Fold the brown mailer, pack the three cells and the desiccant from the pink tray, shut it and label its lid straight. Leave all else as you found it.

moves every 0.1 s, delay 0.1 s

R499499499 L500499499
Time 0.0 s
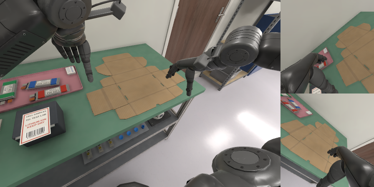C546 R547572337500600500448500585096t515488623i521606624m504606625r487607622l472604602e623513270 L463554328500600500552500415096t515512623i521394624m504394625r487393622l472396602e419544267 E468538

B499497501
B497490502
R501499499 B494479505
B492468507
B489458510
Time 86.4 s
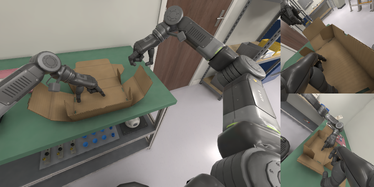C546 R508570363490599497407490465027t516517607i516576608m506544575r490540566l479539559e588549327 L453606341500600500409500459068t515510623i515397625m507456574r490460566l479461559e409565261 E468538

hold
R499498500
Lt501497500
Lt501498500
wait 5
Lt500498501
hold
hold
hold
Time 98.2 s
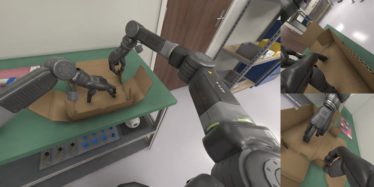C546 R481594380507599510407510466002t515538625i524556625m506555626r490541566l478539560e556551335 L465605341493599513409499458096t515512623i524394624m507394625r490460566l479461559e409565260 E468538

R500499499501500500500t500502499i500499500m500499499 Li500498499m499498501
R500497496504500501500t501509496i499498498m500496497r500500499l501500499
R501495493508500503500t501516493i498495497m500493495r500500497l501500497 L500506499
R504491487513500505500t502519492i498492497m499491495
R507489483517500506500r500500497l501500497 Lm499497501
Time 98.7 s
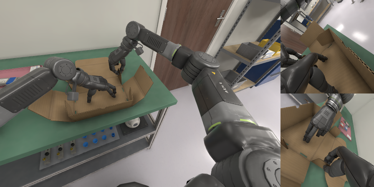C546 R481593379505598517406510467000t515540624i523554625m507554625r490541564l479539558e559551335 L465605341493599513409499458096t515512623i524395625m506394625r490460566l479461559e409565260 E468538

R509489478518500507500t502517494r500500497l501500497e545496491 Li501496499
R510490474516500507500
R510492471510500505500r499500497l500500498
R510495470i498492496r499500497l500500498 Li500501500
R510499470 Li499502501m498503501
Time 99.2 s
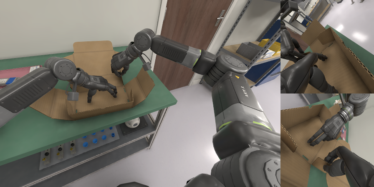C546 R486590369496591541405509470000t515540624i523554625m506553625r490540560l479539554e579551330 L466605341493599513409499459096t515512623i524392623m508389625r490460566l479461559e409566260 E468538

R510503471t503517493r500501498l500501498 Lm497505501
R509508474 Lm497506501
R508512477 Li500502501m497507502
R506515481t504518493m500494498r500501499l500501499 Lm497508502
R505515485 Lm498509502
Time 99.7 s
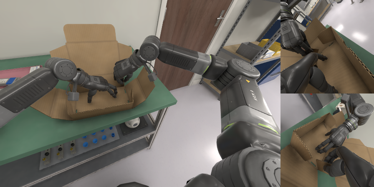C546 R490592358495591541405509469000t514540624i523554625m505552624r490541558l479540552e587552327 L466605341493599513409499459096t515512623i524393624m507389624r490460566l479461559e409566260 E468538

R503515489 Lm498510502
R502513493r500501499l500501499 L496502499m498511502
R501509496 L495490496e498489501
R501506499 L494473492498500502500m499511502e495480500
L492450490497500501500m501504501e494470500
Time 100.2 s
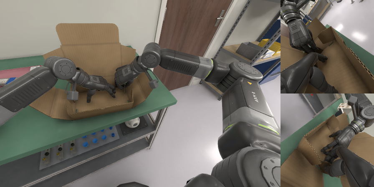C546 R491596354495591541405509469000t515540624i523554625m506552624r490542556l478542551e590553326 L464604340492599512409498458096t515512623i524394624m504398626r490460566l479461559e409565260 E468538

L488435488496499499500m502496499e493466498
L476433483496497496500m502494499e485470490
L463442477497494493500i500499500m501495499e474479478
L449455470500491490500m500497500e462492464
L441467465502488488500e456502453
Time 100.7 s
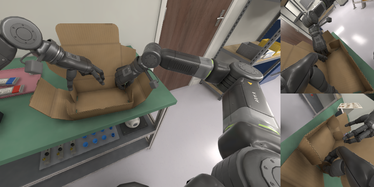C546 R491596354495591541405508469000t515540624i523554625m506552625r490542556l478542550e590553325 L456578334496600507411500455096t515512623i524394624m506395625r490460566l479461559e402552256 E468538

L437477462503486488500e456509444
L436483460505484489500e459512437
L438490458508481491500e463514427
L439498455511476493500e467516415
L444510455515472497500e475516406
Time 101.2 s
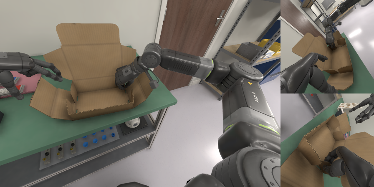C546 R492596354495591541405509469000t515540624i523554625m506552624r490542556l478542550e591553326 L428567316511598516426519436096t515512623i524395625m506393626r490460566l479461559e382555228 E468538

L451520457516470499500t500499501i500501500m500502500e486514404
Rt501517493i499490496m500495498r499501500 L465533466514474501500e496511418
Re498497501 L477543476511480501500i500499500
L492543488506490501500
L500533496
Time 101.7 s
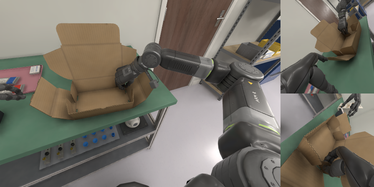C546 R492596354495591541405509469000t515540624i524554625m506552625r490543556l478542550e591553326 L407578300500591542459538417096t515511623i523400626m506395626r490460566l479461559e376561188 E468538

L504518500
L503508501500500500500
L501500500
hold
hold
L497500509500504500500
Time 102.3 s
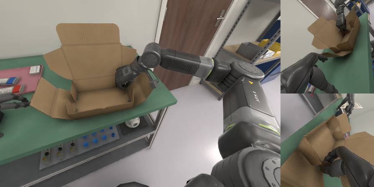C546 R492596354495591541405509469000t516540624i524554625m506552625r490543556l478542550e591552326 L407588299499590544461540417096t515511623i524397625m506395626r490460566l479461559e377564184 E468538

L497501516500507500500
L513500515499503500500
L533497507499496499500
L544489503499491498500
L543484503499490498500
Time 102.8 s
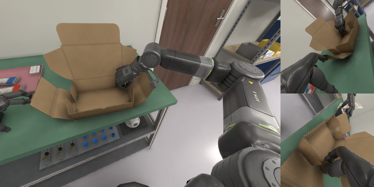C546 R492596354495591541405509469000t516540624i524554625m506551625r490543556l478542550e591552326 L409588303501590543458539418096t515511623i524397625m506395626r490460566l479461559e377565191 E468538

L544482505499488498500
L546486506500486497500t500497501i500501500m500502500
L540492506502485496500t500494502m500501500
L531497507504486496500t500488503i500503501m500504501r500500498l500499499e509514536
L525502506505486496500t500478503i500505501m500509501r500500497l501499498e511516531
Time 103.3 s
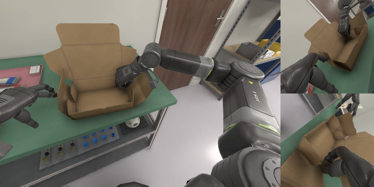C546 R492596354495591541405509470000t516540624i524554625m506552625r490543556l478542550e591552326 L432582306496590542479541411095t516509624i523401626m506396625r490460566l479461559e378569207 E468538

L525503507506487496500t500477502i500506501m500511500l501500497e514518533
L525503507506487496500t501472500i500511502m500513500r500500497l501500497
L524504507506488497500t501480497i500511501m500511499r500500497
L520505508509491498500t501484496i500512500m500509499r500500497l500500498
L516508509510496500500t501485493i501512498m500516496l500500498
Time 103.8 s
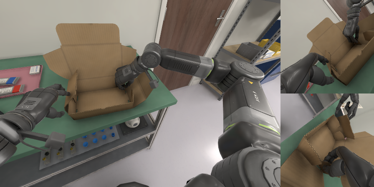C546 R492596354495591541405509469000t516540624i524554625m506552625r490543556l478542550e590552326 L443583310492586550502550413048t516474626i522411628m506412626r491460562l479461556e385578223 E468538

L510507508504502501500t500497497i501506498m500510498r499500500l501500500
L505506507497507502500t499513501i501502498m500502500r500500502l500500503
L503504505491511503500t498526503i501497499m500492502r499499505
L502504504489512504500t498516502i502503499m500499502
L502503503488513504500t499514501i502499500m500497501r500499503l500500502
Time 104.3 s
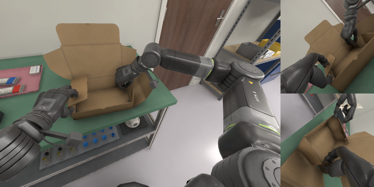C546 R492596354495591541405509469000t516540624i524554625m506552625r490543556l478542550e590552326 L448585314492584554500554416035t516472623i522420626m506423624r490460562l479461556e388581227 E468538

L502506502488512504500t499513500r500500502l500500502e494479504
L503507502486511505500t499514501i502500500
L504508501484510506500t499514500
L504509500482511507500t499515500
Rm500496498 L505511499481510507500t498512500i502504500m500502500
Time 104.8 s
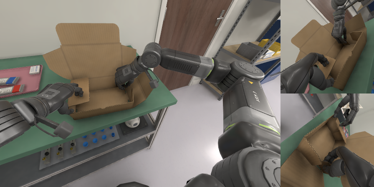C546 R492596354495591541405509469000t516540624i524554625m506552625r490543556l478542550e590552326 L449586316494592539481537409049t516482624i523417625m506418625r490460566l478461559e386571230 E468538

L505513499480508507500t497512500i503506500
L505515498480506507500t497501500i503502501
L505519497479505508500t498493499i503504501m500503499r500500498l501500499
L505522496479504508500t498488499i503506501m500504499l501500498
L504524495480500506500t500494500i504505501m500502500r500500498
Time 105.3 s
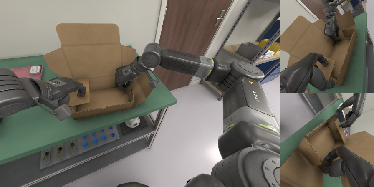C546 R492596354495591541405509470000t516540624i524554625m507552625r490543556l478542550e590553326 L450585317489598518468514406054t516487624i520416624m506419625r490460566l478461559e388562239 E468538

L502526493482498504500t500504500i505504501m501498500r500500501l500500501
L499528491487503504500t500514501i506499502m501492501
L496529491490511504500t500508500i506505502m501498500
L494529492493516505500t500510500i507501502m501493500l500500501
L493529493493517505500t500503500i508505503m502496501
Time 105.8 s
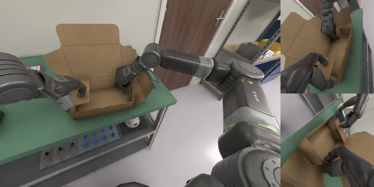C546 R491596355495591541405509470000t516540624i524554625m507552625r490543556l478542550e590553327 L449584316484598508465502406059t515488624i517411623m505417625r490460566l479461559e390559242 E468538

L493529493493517505500t500508500i510501503m502490501
L493528494492517505500t500502500i510507503m502494501
L494528497493517504500t500502500i511509503e498506494
L496528501494518503500t500497500i509508502m501502501
L496529502495518502500i507508501m500504500
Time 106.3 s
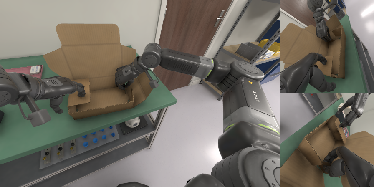C546 R492596355495591541405509470000t516540624i524554625m507552625r490543556l478542550e590553327 L446585315483597518445506417072t515494624i517404624m506410625r490460566l478461560e386561236 E468538

L497529503495518503500t500495500i506510501m500505500
L497528504495518503500t500496500i507513501m500505501
L496527505495519503500t500496500i507515501m501505501
L496528505491519501500t500496500i507515501m501504501
L497528505486519499500t500496500i507515501m501504501
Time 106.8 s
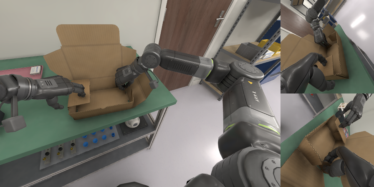C546 R491597355495591541405509470000t516540624i524554625m507552625r490543556l478542550e590553327 L444586319494595530423514438062t515489624i517408624m505417624r490460566l478461560e385566232 E468538

L497528505483519498500i507515502m501504502
L498528504482520498500t500497500i507515502m501506502
L498529503483520498500t500497500m500503502
L498530503484519499500t500494500i506512501m500505502
L496531499488513500500t499490500m500509502
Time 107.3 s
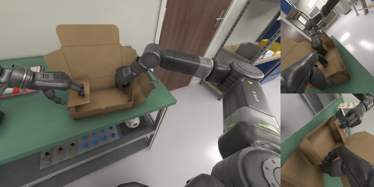C546 R491597355495591541405509469000t516540624i524554625m507552625r490543556l478542550e590553327 L444586322513598517410519461051t516484624i518412625m506423623r490460566l478461560e389568239 E468538

L494531496492507502500t499490500i505511500
L494535494t500491500i504511500m500508503
L495539495495502506500t500503500i502511500
L497542495i501512500
L498546496
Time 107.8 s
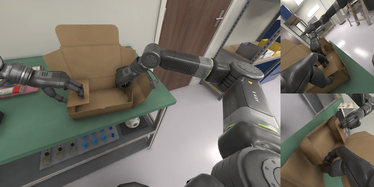C546 R491597355495591541405509469000t515540624i524554625m507552625r490543556l478542550e589553327 L443587323522597511408525470044t515477625i523414625m505424622r490460566l478461560e391569243 E468538

R498501501500500500500 L498501501500500500500m501508504
Li501512500
Li501511500
Li500505500
Li500505500
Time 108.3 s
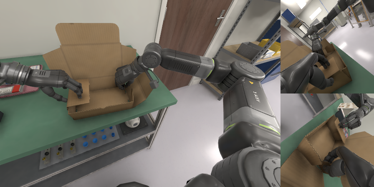C546 R492596354495591541405508470000t516540624i524554625m507552625r490543556l478542550e591552325 L444585323526596513409529470039t515481625i524426625m507428625r490460566l478461560e393571241 E468538

Li500505500
Lt501489498i500505499m500505498l500500499
L498506498500498502500t501485497i499506499m500507498r500500499
L497506496503493503500t501491498i499503499m500503499e491500487
L498505494507487504500t501500500i500499500m500496501r500501500l501500500
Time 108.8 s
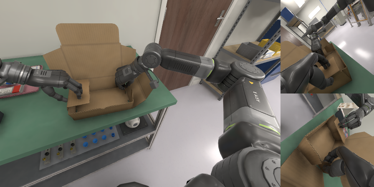C546 R492596354495591541405508470000t516540624i524554625m507552625r490543556l478542550e591552326 L444586323524596513409527470033t515478624i524428626m507432624r490460566l478461559e392570241 E468538

L498505494509484505500t500506501i500495500m500491501r500500501l501500501
L499505494510483505500t500506501i500498500m500493501
L499505494510483505500t500508500i499494500m500493500
L499505494508483504500t500503500i499497500m500498500
L500505494504483503500t500506500i499493500m500494500
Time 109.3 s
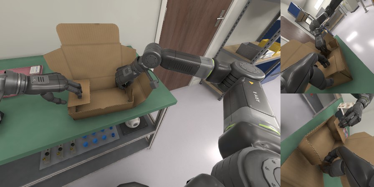C546 R492596354495591541405508470000t516540624i524554625m507552625r490543556l478542550e591553326 L444586321515595529415527454042t515481625i524424625m507425625r490460566l479461559e386571230 E468538

L500504493500483502500t500503500i500496500m500497500
L500503492497482502500t500506500i500493500m500494500
L501503492496482502500t500503500i500496500m500497500
L502502491496481501500t500507500i500492500m500493500
L503502491496480500500t500503500i500496500m500497500
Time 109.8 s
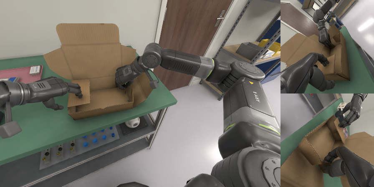C546 R492596354495591541405508470000t516540624i524554625m507552625r490543556l478542550e591553326 L443586318501594534432525431059t515489624i523414625m507417625r490460566l479461560e383569225 E468538

Rt501517493i497490496m499496499 L504503490496478499500t500508500i501491500m500493500
L505502491497478499500t500507500i501491500m500493500
L506503492498479498500i501492500m500493500
R500502500 L507503494500480497500i500499500m500495500
L508503495500481496500i500504500
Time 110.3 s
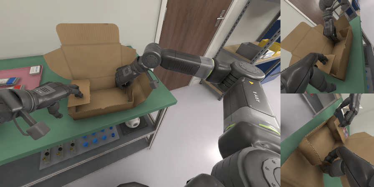C546 R492596354495591541405508470000t515540624i523554625m506552625r490543556l478542550e591552326 L445587314492596528460523411079t515499625i524402625m506408625r490460566l479461560e384569227 E468538

L508502496501482496500t500499500m500502500
L506502497503485496500i500501500m500501500e507505510
L505503499505488497500t501491500i500505501m500506500r500500499l500500499
L504503500505490497500t501478500i499511502m500512500r500500497l500500497
L504502501505492498500t501478499i499512501m500513500
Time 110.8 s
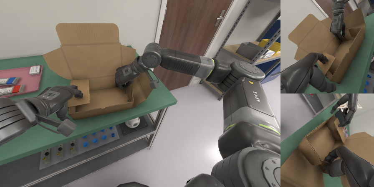C546 R492596354495591541405508470000t515540624i523554625m506552625r490543556l478542550e591552326 L448588313491595530487529405076t515497625i524405625m506406625r490460566l479461559e387572232 E468538

L502502503506497499500t502470495i499518500m500519498r500500497l501500497
L500502504507501500500t502471493i499517498m500518497r500500497l501499498
L498502504506504500500t502479495i500511499m500512498l501499498
L498501502505504501500t500487496i500513497m500514498r500500497l500500498
Lt499500500i500507498m500509500l500500498
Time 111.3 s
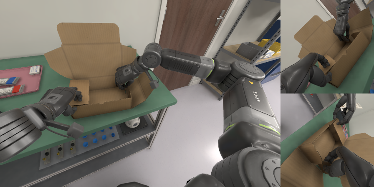C546 R492596354495591541405508470000t515540624i523554625m506552625r490543556l478542550e591552326 L449588315491592539493538408023t517464621i522426625m506426623r490460562l479460555e388576231 E468538

Lt499505502i500503499m500505501r500499497l500500498
Lt499508503i501498501l500499498
Lm500501501
Lt499505501r500499499l500499500
Lt499502501r500499501l500500501
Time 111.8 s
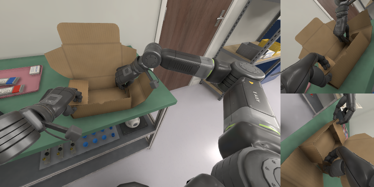C546 R492596354495591541405508470000t515540624i523554625m506552625r490543556l478542550e591552326 L449588315491590542490541409019t516467623i523432624m506434623r490459558l479459552e387577230 E468538

Lt499506501i500496501m500497502r500500502l500501502
Lt500516501i500488501m500486502r500500503l501501503
Lt500515501r500501503
Ll500500502
Lt500501500i500502500m500501500r500501505l500501504
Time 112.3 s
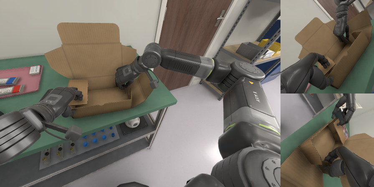C546 R492596354495591541405508470000t515540624i523554625m506552625r490543556l478542550e591552326 L449588315491590542490541409043t515481624i524422626m506424625r490459561l479460555e387577230 E468538

Lt500504500i500498500m500497500l500501504
Lm500497500r500500502
Lm500496500r500500501
hold
hold
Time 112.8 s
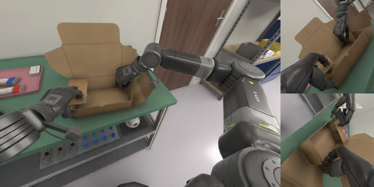C546 R492596354495591541405508470000t515540624i523554625m506552625r490543556l478542550e591552326 L449588315491590542490541409054t515487625i524419626m506418625r490460565l479461559e387577230 E468538

L496499501500500499500
L493499503499501499500m500501500
L494500505497503500500
L499501504494507502500
L502502503492508503500m500501500
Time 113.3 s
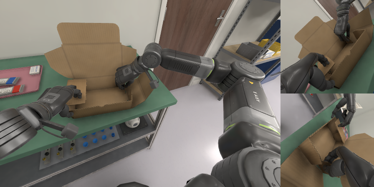C546 R492596354495591541405508470000t515540624i523554625m506552625r490543556l478542550e591552326 L447588316493591541489540409055t515488625i524419625m506418625r490460566l479461559e387576229 E468538

L502502502491507503500
L502502502490505503500t499499500
L502502502490505503500
Rt500516494m500496498 L502503501490505504500t499498500
L502503501489504504500
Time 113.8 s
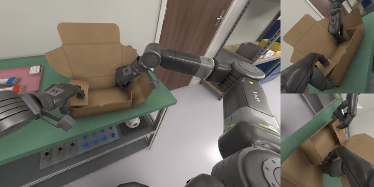C546 R492596354495591541405508470000t515540624i523554625m506552625r490543556l478542550e591552326 L448589317492595529478527406055t515489625i524419625m506419625r490460566l479461559e387570233 E468538

L502503501489504504500
L502503501489503504500
L501502500493502503500
Lt500498500
Lm500501501
